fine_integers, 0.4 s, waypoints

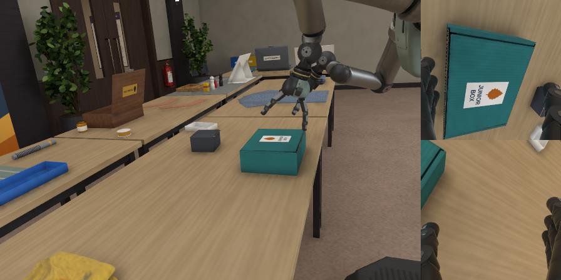R 519 -277 188, 66 -12 -74, 38 -79 47, 126, tips 0 -76 145, 23 74 147, 0 74 147, -23 74 147. L 485 78 200, 36 4 -93, 92 13 36, 126, tips 0 76 145, 23 -74 147, 0 -74 147, -23 -74 146. Base. Camera 297 1179 480, 38 -88 -30, -92 -37 -9
51915,-27674,18775,25404,7798,9023,12610,0,-7561,14514,2303,7377,14682,0,7422,14668,-2303,7426,14668,48512,7763,19975,18800,21559,3932,12610,0,7573,14508,2303,-7427,14699,0,-7430,14689,-2303,-7441,14649,0,0,0

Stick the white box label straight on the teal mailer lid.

51904,-27671,18785,25402,7805,9021,12610,0,-7548,14521,2303,7369,14688,0,7414,14675,-2303,7418,14675,50261,16626,21405,17204,23752,3591,12610,0,7557,14517,2303,-7417,14706,0,-7341,14714,-2303,-7431,14656,2,-5,-1
